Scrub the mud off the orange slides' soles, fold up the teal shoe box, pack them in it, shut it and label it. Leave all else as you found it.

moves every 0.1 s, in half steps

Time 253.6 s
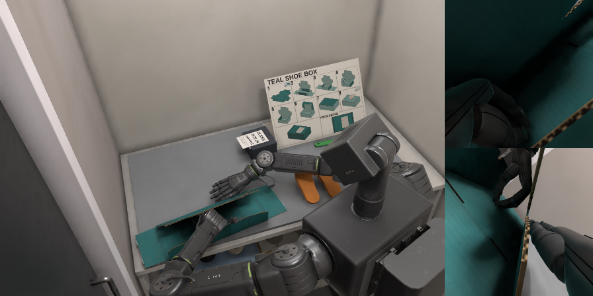C541 R482794513455589493424457451021t536590562i522620581m504626589r485622582l467603572e586753502 L464790476497600506540506408000t512463602i518455604m504454604r490452603l477450592e449731382

hold
Rt509497501
hold
Rt508497502
Rt509497501
hold
Rt508497501
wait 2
Rt507498502m500499500
Rm500503496
Rt506498502
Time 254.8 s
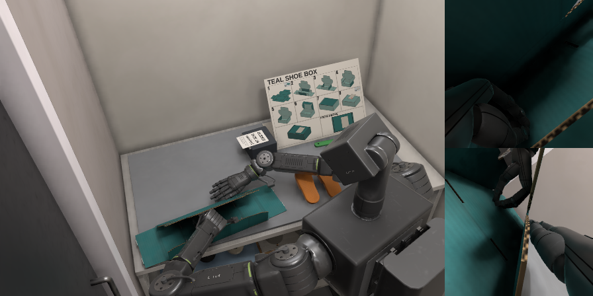C541 R482794513455589493424457451021t536590562i522620581m504625590r485622582l467603572e586753502 L464790476497600506540506408000t512463602i518455604m504454604r490452603l477450592e449731382

Rt505498502
Rm500503496
Rm500499500
Rm500502497
Rm500503496
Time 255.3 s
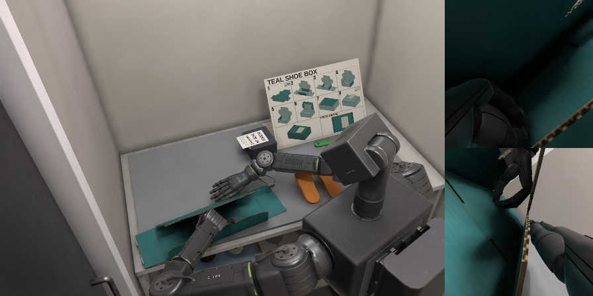C541 R482794513454589493424457451021t536590562i522620581m504625590r485622582l467603572e586753502 L464790476497600506540506408000t512463602i518455604m504454604r490452603l477450592e449731382

Rt506498501
hold
Rm500503496
hold
hold
Rt507498501
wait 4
Rt507497502
hold
Rm500499500
Rm500503496
hold
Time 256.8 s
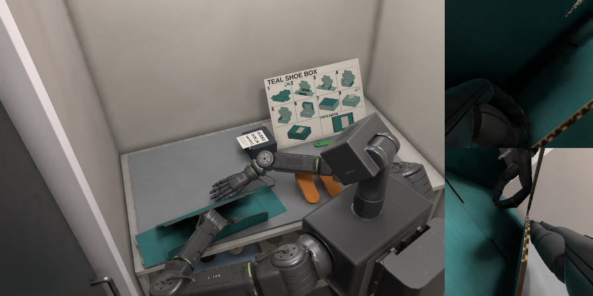C541 R482794513455589493424457451021t536590562i522620581m504625590r485622582l467603572e586753502 L464790476497600506540506408000t512463602i518455604m504454604r490452603l477450592e449731382

hold
Rm500503496
hold
Rm500499500
Rm500503497
Rt506498501
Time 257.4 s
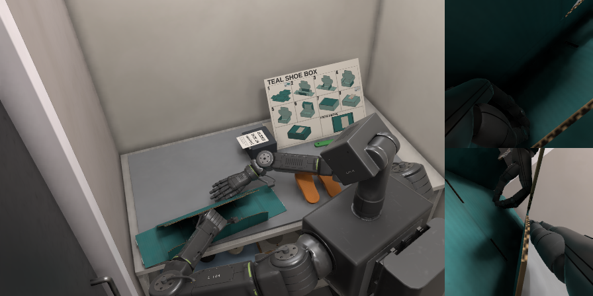C541 R482794513455589493424457451021t536590562i522620581m504625590r485622582l467603572e586753502 L464790476497600506540506408000t512463602i518455604m504454604r490452603l477450592e449731382

hold
Rm500500499
Rm500500499
Rm500500499
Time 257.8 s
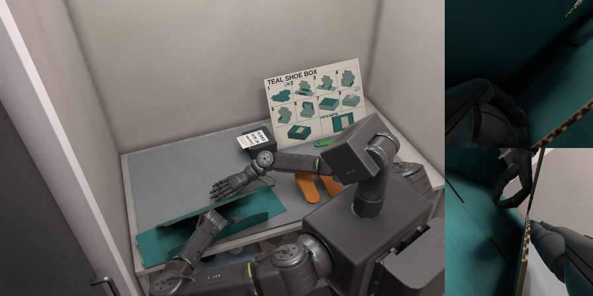C541 R482794513455589493424457451021t536590562i522620581m504626589r485622582l467603572e586753502 L464790476497600506540506408000t512463602i518455604m504454604r490452603l477450592e449731382

Rm500503496
Rm500503496
Rt506498502
hold
Rt505499502
hold
Rt505498501
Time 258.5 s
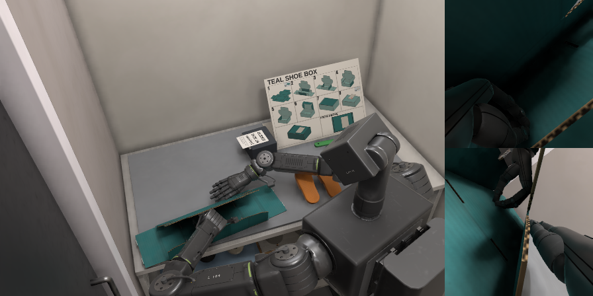C541 R482794513454589493424457451020t536591562i522620581m504626589r485622582l467603572e586753502 L464790476497600506540506408000t512463602i518455604m504454604r490452603l477450592e449731382

Rt507497501
Rt508496501
Rt506498501
Rt508497501
Rm500499500
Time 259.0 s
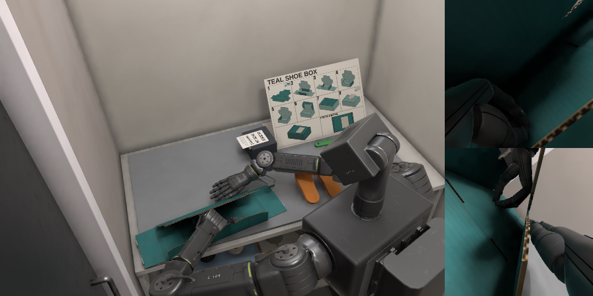C541 R482794513455589493424457451021t536590562i522620581m504626589r485622582l467603572e586753502 L464790476497600506540506408000t512463602i518455604m504454604r490452603l477450592e449731382

Rm500503496
hold
hold
Rt507498502m500503496
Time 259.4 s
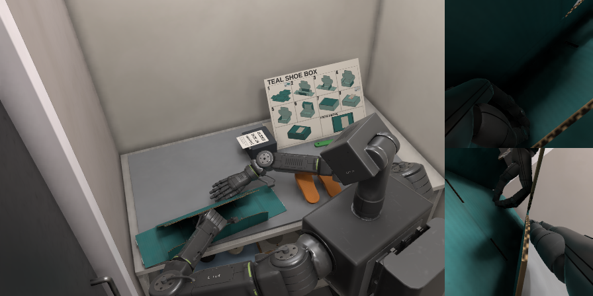C541 R482794513455589493424457451021t536590562i522620581m504626589r485622582l467603572e586753502 L464790476497600506540506408000t512463602i518455604m504454604r490452603l477450592e449731382

Rm500499500
Rt506498502m500502497
Rt507498501m500503496
Rt507497501
Rt508497501
Rm500503496
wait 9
Rm500499500
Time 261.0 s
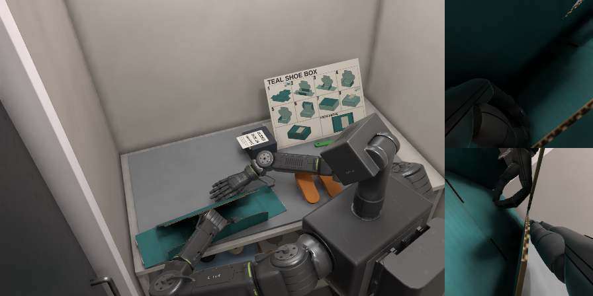C541 R482794513455589493424457451021t536590562i522620581m504626589r485622582l467603572e586753502 L464790476497600506540506408000t512463602i518455604m504454604r490452603l477450592e449731382

Rm500503496
hold
hold
Rm500503496
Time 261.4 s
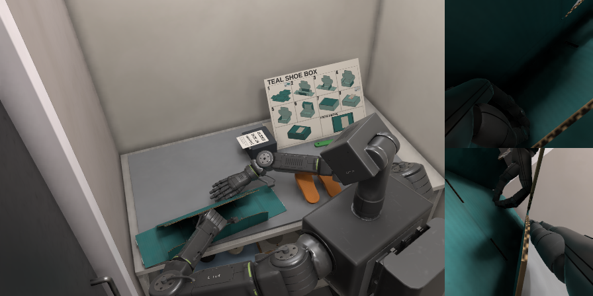C541 R482794513455589493424457451021t536590562i522620581m504626589r485622582l467603572e586753502 L464790476497600506540506408000t512463602i518455604m504454604r490452603l477450592e449731382

hold
Rm500499500
Rm500503497
hold
hold
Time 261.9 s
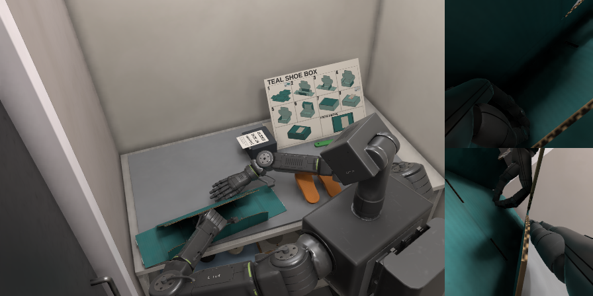C541 R482794513455589493424457451022t536590562i522620581m504628587r485622582l467603572e586753502 L464790476497600506540506408000t512463602i518455604m504454604r490452603l477450592e449731382

Rm500500499
Rm500500499
Rm500500499
Rm500503496
Rm500503496
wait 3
Rt507498502
Rt508497502
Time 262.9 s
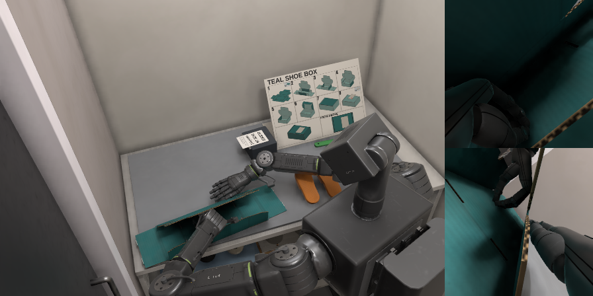C541 R482794513455589493424457451021t536590562i522620581m504626589r485622582l467603572e586753502 L464790476497600506540506408000t512463602i518455604m504454604r490452603l477450592e449731382

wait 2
Rt509497501
Rm500499500
Rm500503496
hold
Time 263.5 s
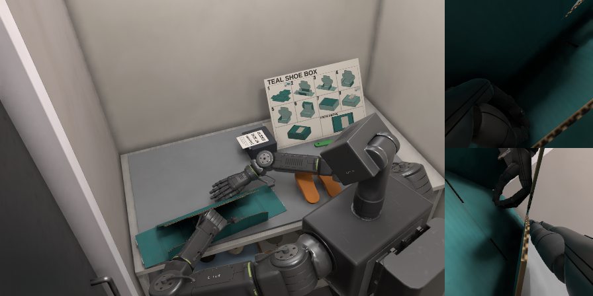C541 R482794513455589493424457451020t537590562i522620581m504625590r485622582l467603572e586753502 L464790476497600506540506408000t512463602i518455604m504454604r490452603l477450592e449731382

hold
Rm500503496
Rt510497501
Rm500499500
Rm500503497
Rt510496501
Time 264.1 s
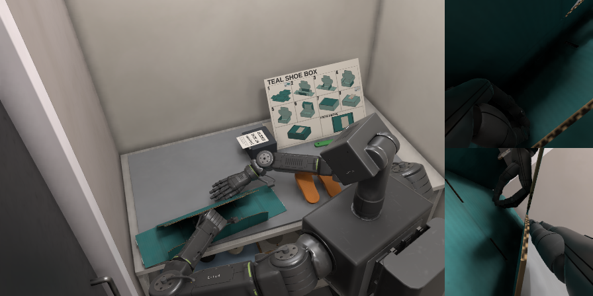C541 R482794513455589493424457451020t537590562i522620581m504625590r485622582l467603572e586753502 L464790476497600506540506408000t512463602i518455604m504454604r490452603l477450592e449731382

hold
Rt511496501m500500499
Rm500500499
Rt510497502m500500499
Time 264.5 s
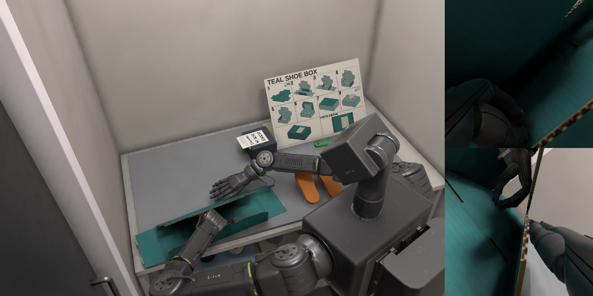C541 R482794513455589493424457451021t537589562i522620581m504626589r485622582l467603572e586753502 L464790476497600506540506408000t512463602i518455604m504454604r490452603l477450592e449731382

Rm500503496
Rm500503496
Rt510496501
Rt509496501
Rt510496501
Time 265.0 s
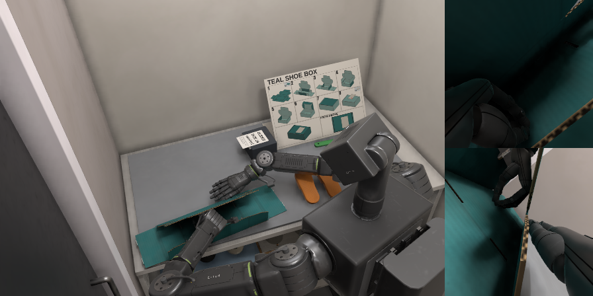C541 R482794513455589493424457451021t537590562i522620581m504626589r485622582l467603572e586753502 L464790476497600506540506408000t512463602i518455604m504454604r490452603l477450592e449731382

Rt512496501
hold
Rt511496501
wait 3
Rt510497501m500499500
Rm500503496
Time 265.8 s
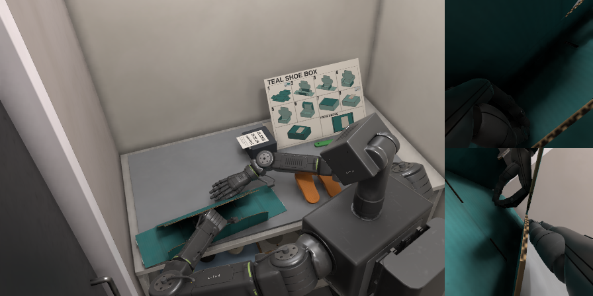C541 R482794513455589493424457451021t537589562i522620581m504625591r485622582l467603572e586753502 L464790476497600506540506408000t512463602i518455604m504454604r490452603l477450592e449731382

Rt509497502
Rt508497502
Rt508498502m500503496
Rm500499500
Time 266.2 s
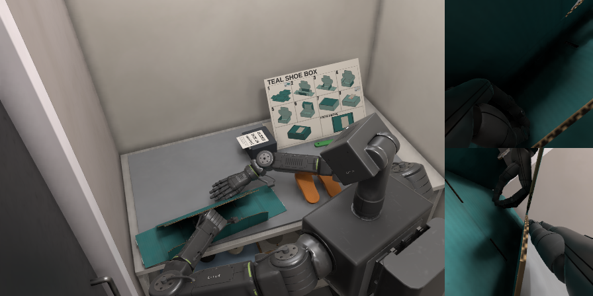C541 R482794513455589493424457451021t537590562i522620581m504626589r485622582l467603572e586753502 L464790476497600506540506408000t512463602i518455604m504454604r490452603l477450592e449731382

Rt507498501m500502497
Rt507497501m500503496
Rt509496501
hold
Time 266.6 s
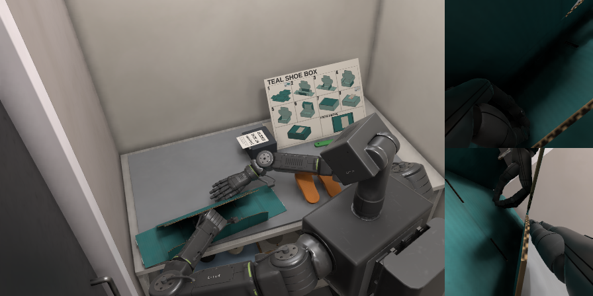C541 R482794513455589493424457451021t537590562i522620581m504626590r485622582l467603572e586753502 L464790476497600506540506408000t512463602i518455604m504454604r490452603l477450592e449731382

Rt511496501m500503496
hold
Rt511496501
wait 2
Rt510497501
Rt509497502
hold
Rt508497502
hold
Rt508498501m500499500
Rm500503496
